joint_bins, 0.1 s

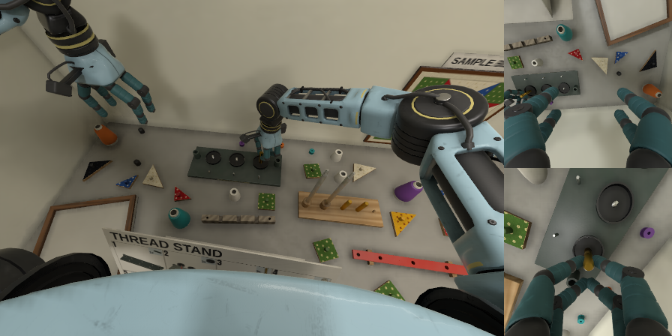R joints 87 7 -113 68 97 -66 33, 516 -8 69, 1 2 -100, 89 45 2, 6, tips 19 -10 130, 19 12 131, -19 4 130, -19 -6 130. L joints 121 69 -107 108 -76 98 121, 434 317 313, 0 -1 -100, 13 99 -1, 80, tips 18 48 131, 19 -48 131, -19 -49 131, -19 48 131. Torso joints 738. Base. Head 5 59. Camera 121 8 622, 51 4 -86, 9 -100 0

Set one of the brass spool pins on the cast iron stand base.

128 128 127 130 127 129 144 0 128 128 128 128 128 128 128 128 128 128 128 128 128 128 128 128 128 127 128 185 128 128 128 128 128 128 128 128 128 128 128 128 129 128 128 128 128 128
